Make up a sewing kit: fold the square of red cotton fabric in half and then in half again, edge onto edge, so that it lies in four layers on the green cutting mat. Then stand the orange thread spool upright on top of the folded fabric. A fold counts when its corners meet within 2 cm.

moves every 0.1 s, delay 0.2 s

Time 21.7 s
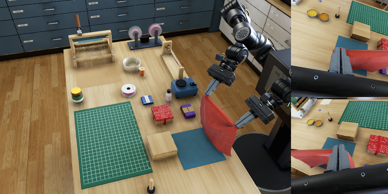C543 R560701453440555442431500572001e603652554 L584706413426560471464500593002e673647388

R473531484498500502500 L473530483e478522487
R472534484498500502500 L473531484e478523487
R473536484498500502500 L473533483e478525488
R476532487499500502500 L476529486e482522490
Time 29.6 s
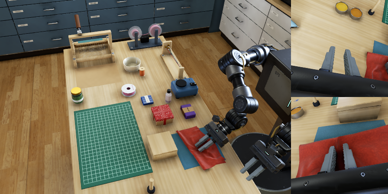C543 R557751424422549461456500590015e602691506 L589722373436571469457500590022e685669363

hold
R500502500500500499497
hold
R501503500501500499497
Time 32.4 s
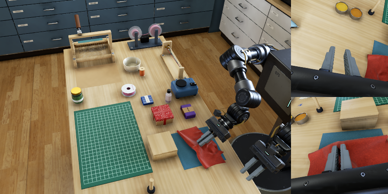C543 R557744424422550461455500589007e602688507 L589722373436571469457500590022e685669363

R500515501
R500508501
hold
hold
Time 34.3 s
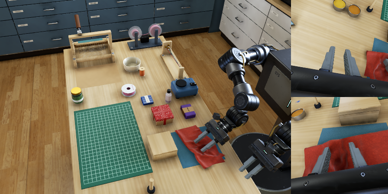C543 R558745425423551461455500589043e601687509 L589724377436572472460500592022e684668364

R513481543505490491500e481470552 L505520537502508495500
R514489550506491489500 L505521540502508494500
R515497549507492488500 L505520540502507495500e482493512
R513502543507494490500 L504519534501506496500e483493512
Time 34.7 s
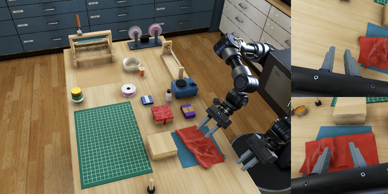C543 R563737441434561456445500583043e595676527 L591732392439576480470500595022e678667366

R511503536506495492500 L503515527501505496500
R507503521504497495500 L501508515
hold
L500500500
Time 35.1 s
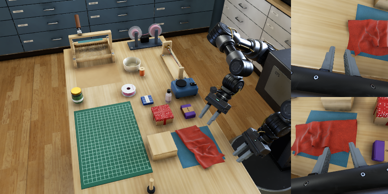C543 R567738456444571457439500579043e590673541 L592738404442580485476501597022e672665370

hold
hold
hold
hold
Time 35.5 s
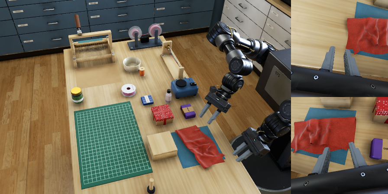C543 R568738456445572457439500579043e590673541 L592738404442580485476500597022e671665370

hold
L500499500
hold
hold
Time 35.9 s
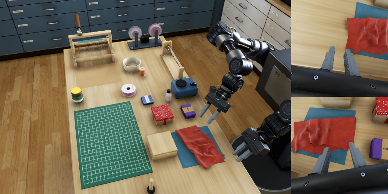C543 R568738456445572457439500579043e590673541 L592738404442580486476500597022e672665370

hold
R496503498500501499469 L494504507500498500490
R492507496501501499500 L486507514500495501500
R487512495501502498500 L479512521500493501500
R485515494501502498500 L476515523500491501500
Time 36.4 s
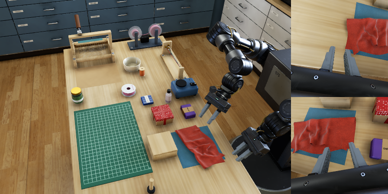C543 R566739455445572458440500580029e590674540 L590739406442579484473500596020e667664374

R488516493501502499500 L479516520500492501500
R491517494501503499500 L484516515499494501500
R493516496500503500500 L490516510500496500500e478502519
R496515497500503500500 L493516507500497500500
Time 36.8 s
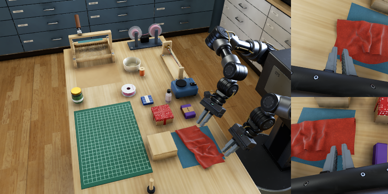C543 R561745452445574461442500581012e589680536 L582745414443579478463500593012e651664386

R498514499 L496514504
R499511500 L499511501
R499506501 L500506499
R499503502 L500503497500501500500
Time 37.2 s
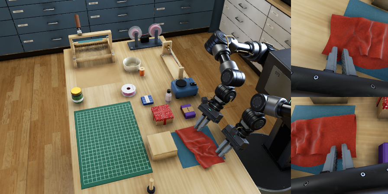C543 R559751451444575463445500583012e588683534 L579751416444579475460500592012e646666389

R497503504 L499502493500503500500
R495503507 L498502488500504500500
R493503508 L497502486500505500500
R493503509 L497502486500505500500
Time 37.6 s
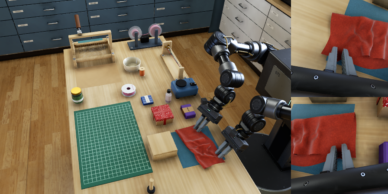C543 R559752453444574463444500583011e587684536 L579752414442579477463500593012e647667386

R494503508 L498502488500504499500
R495503506 L498502491500503499500
L498502494
L499502496500501500500
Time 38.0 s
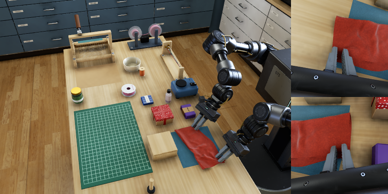C543 R557752455444574463445500583012e586684539 L578752410441579481468500595012e651670379

R498503502 L500502498
hold
hold
R499493502 L500492499
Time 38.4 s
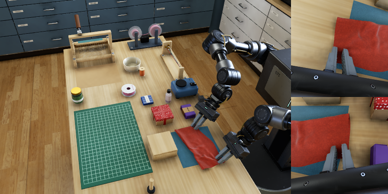C543 R557752455444574462444501583012e586684539 L578752409441578482470499595012e652671378

R500483502 L501482499
R501475497499501501500 L503473498
R504475492498501503500 L507470494499500501500e519484499
R506479478497502507500e514487479 L510468483499499502500
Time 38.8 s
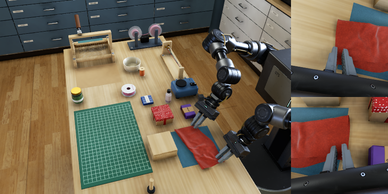C543 R556748456444574463445500583012e587680539 L578747409441579482470500595012e655667378

R507483466495504509500e519490465 L513469473499499504500
R507487460494505510500 L516471466499499505500
R506492462495505509500 L518476462499499504500
R502499466496505507500 L520479460498498504500
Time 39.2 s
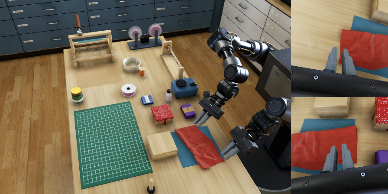C543 R559739446436566461448500586012e594677527 L582734401438576480469500595012e669664372

R499504470497505506500 L521482458498498504500
R498506476498505505500 L519486462499499503500e538514479
R498505482 L515491470499499502500
R498503491499502501500 L508495484
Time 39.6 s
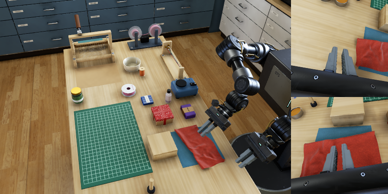C543 R560739432427558463455500589012e601681513 L591726384434572477467500594012e686670362

hold
L499499501
hold
hold
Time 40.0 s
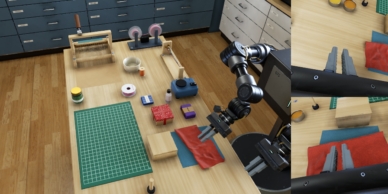C543 R559740428425556465457500590012e603682510 L594724378433571476467500594012e690671360

hold
R498504499500500500516
R495509498
R493515496
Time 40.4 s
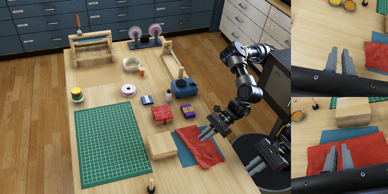C543 R559740428425556464457500590012e603683510 L594724378433571476466500594012e690671360

R492518496
R494518497
R496516499
R498513500
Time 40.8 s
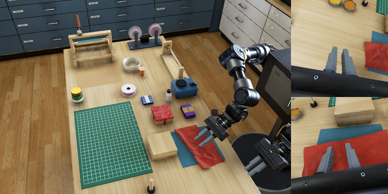C543 R556748427425556465457500590028e602688508 L594724378433571476466500594012e690671361

R499511500
hold
R500503500500501500500
R500503500
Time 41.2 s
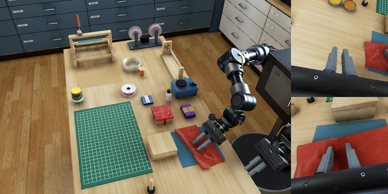C543 R555752426425556465457500590028e601690508 L594724378433571476466500594012e690671361

R500503500500500500500
hold
hold
R500503500500500499497
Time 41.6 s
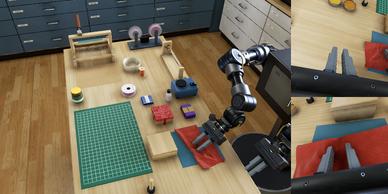C543 R555752426424555465458500591028e601691507 L594724378433571476466500594012e690671360

hold
hold
hold
R500503500501500499497
hold
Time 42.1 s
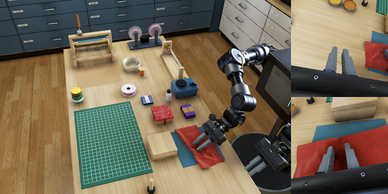C543 R555752427424555465458500591025e601691507 L594724378433571476466500594012e690671361

R500503500500500499497
hold
R500503500500500499497
hold
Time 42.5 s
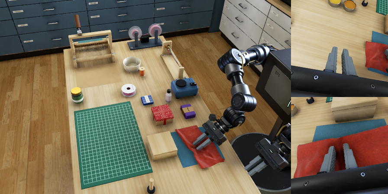C543 R555752427424555465458500591019e601691507 L594724378433571476466500594012e690671361

R500503499501500499497
hold
R500503500500500499497
hold
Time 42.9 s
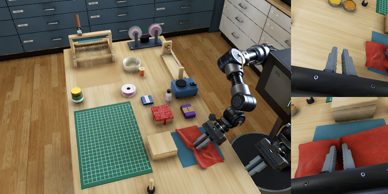C543 R555752426424555465458500591014e601691507 L594724378433571476466500594012e690671361

R500503500501499499497
hold
R500503500500500499497
hold
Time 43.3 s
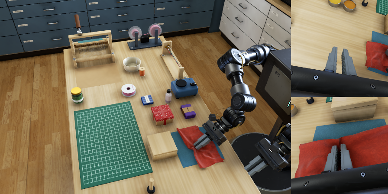C543 R555752426425555465457500590008e601690507 L594724378433571476466500594012e690671361

hold
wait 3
R500499500
R500496500
hold
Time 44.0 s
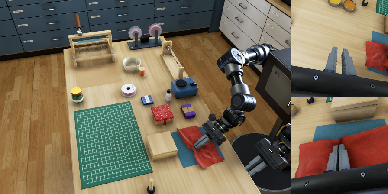C543 R555752426425555465458500591002e601690508 L594724378433571476466500594012e690671361

hold
hold
hold
R500500500500500500530
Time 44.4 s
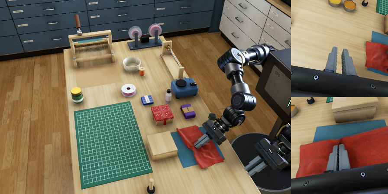C543 R555751426425556465458500591002e601690508 L594724378433571476466500594012e690671361

hold
hold
hold
hold
hold
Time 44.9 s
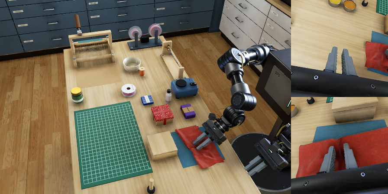C543 R555751426425556465458500591032e601690508 L594724378433571476466500594012e690671361

R501499501
R507494503
R513490506
R522490510
R527493513501500499500
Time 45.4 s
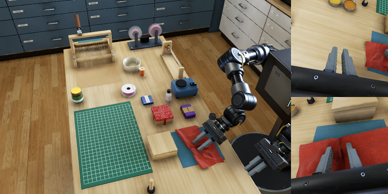C543 R557749427425556465458500591032e601688508 L594724378433571476466500594012e690671361

R528497513e506486501
R526501512501500498500e510485498
R521506509e511487496
R515511507e507495495
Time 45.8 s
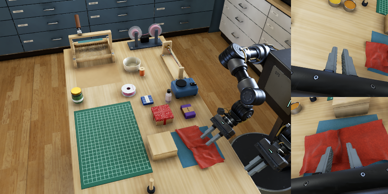C543 R568747432426557465457500590032e603682509 L594724378433571476466500594012e690671361

R508513504501500499500
R503513502
R500508501
hold
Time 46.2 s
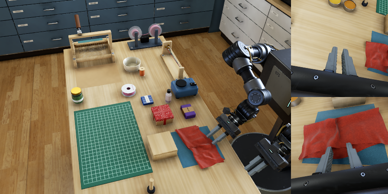C543 R573751435427558465457500590032e605682508 L594724378433571476466500594012e690671361

R500503500
hold
hold
R500503500501500499497
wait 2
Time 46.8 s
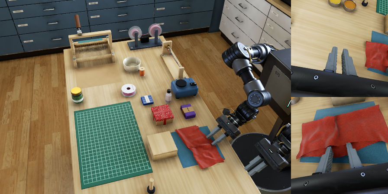C543 R573752435426558465457500590032e605682508 L594724378433571476466500594012e690671360

R500503500500500499497
hold
R500503500501500499497
hold
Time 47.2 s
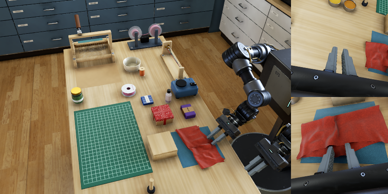C543 R573752435426558465457500591026e605682508 L594724378433571476466500594012e690671360

R500503500501500500497
hold
R500503500500500499497
hold
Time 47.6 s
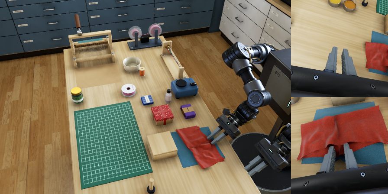C543 R573752435426558466458500591021e605682507 L594724378433571476466500594012e690671361

R500503500500500499497
hold
R500503500501500499497
hold
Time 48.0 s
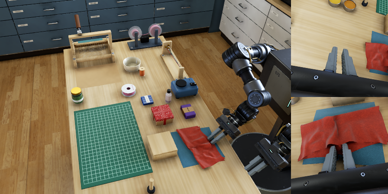C543 R573752435426558465458500591015e605682508 L594724378433571476466500594012e690671361

R500503500501500500497
hold
R500503500500500499497
hold
